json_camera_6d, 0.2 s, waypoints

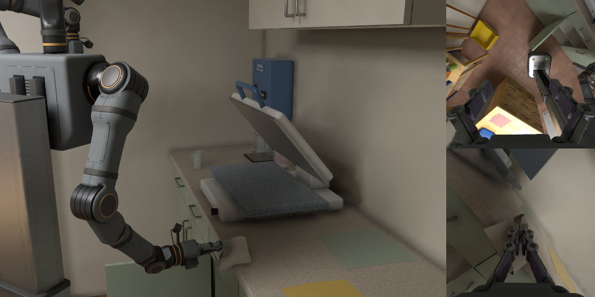R -1 307 1412, 90 -9 44, 30 -59 -75, 2. L -562 -260 1680, 1 97 25, 86 12 -49, 106. Camera 685, -1 -97 -25
{"right": {"position": [-0.001, 0.307, 1.412], "rotation": [-0.328, -0.800, 0.503, 0.302, -0.593, -0.746], "gripper": 0.002}, "left": {"position": [-0.562, -0.260, 1.680], "rotation": [0.504, -0.218, 0.836, 0.864, 0.120, -0.490], "gripper": 0.106}}

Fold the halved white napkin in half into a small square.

{"right": {"position": [0.007, 0.300, 1.403], "rotation": [-0.458, -0.691, 0.559, 0.278, -0.708, -0.649], "gripper": 0.000}, "left": {"position": [-0.562, -0.260, 1.680], "rotation": [0.504, -0.219, 0.835, 0.864, 0.120, -0.490], "gripper": 0.106}}
